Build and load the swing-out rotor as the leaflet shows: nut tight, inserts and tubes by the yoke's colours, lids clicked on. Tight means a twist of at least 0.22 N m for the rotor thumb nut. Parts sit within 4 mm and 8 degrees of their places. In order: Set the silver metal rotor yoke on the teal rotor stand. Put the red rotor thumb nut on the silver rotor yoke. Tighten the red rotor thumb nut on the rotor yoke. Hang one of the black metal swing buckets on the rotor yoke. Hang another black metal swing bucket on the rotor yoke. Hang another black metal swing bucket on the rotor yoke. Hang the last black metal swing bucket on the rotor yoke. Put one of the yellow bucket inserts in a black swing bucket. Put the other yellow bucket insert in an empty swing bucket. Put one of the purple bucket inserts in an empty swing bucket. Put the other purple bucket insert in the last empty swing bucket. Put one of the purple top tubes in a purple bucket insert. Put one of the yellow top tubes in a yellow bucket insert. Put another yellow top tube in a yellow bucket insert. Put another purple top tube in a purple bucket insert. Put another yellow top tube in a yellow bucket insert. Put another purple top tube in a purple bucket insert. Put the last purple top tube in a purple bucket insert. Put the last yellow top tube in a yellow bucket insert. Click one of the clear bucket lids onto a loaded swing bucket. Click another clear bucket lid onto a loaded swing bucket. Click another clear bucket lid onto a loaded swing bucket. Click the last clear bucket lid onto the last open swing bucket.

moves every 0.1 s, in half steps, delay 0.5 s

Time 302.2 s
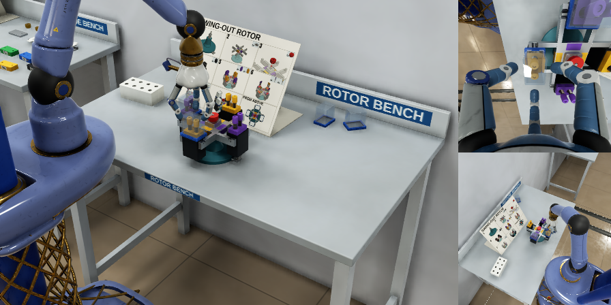C532 R471685606498600501590501543061t500461646i533519646m467519646e406575600

hold
hold
hold
R500498500 B500495496
B500486489
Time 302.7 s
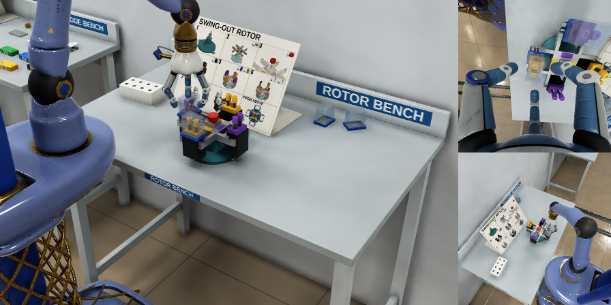C532 R468680608498600500584502553062t500461646i533519646m466519647e402574597

B500476481
B501467474
B501460469
B500455464
B500451461
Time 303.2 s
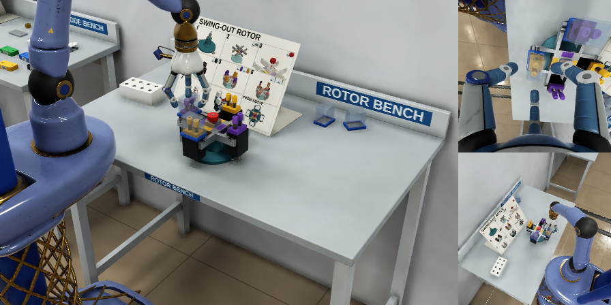C532 R471679605498600500585502552062t500461646i533519646m466519647e404573594

B501448459
B501449460
B500452462
B500456466
B501463471
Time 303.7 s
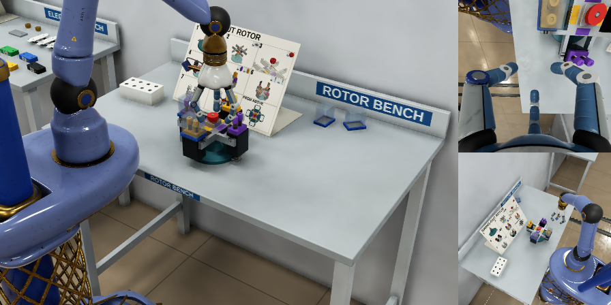C532 R492679580498600501591502541062t500461646i533519646m466519647e425574577

B501471477
B500480484
B500490492
B503496496
B509494493
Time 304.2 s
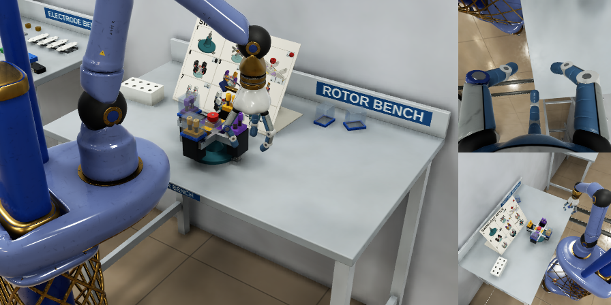C532 R513679549498600501596502528062t500461646i533519646m466519647e445574556

B517488486
B524482479
B530477473
B535474469
B538471466
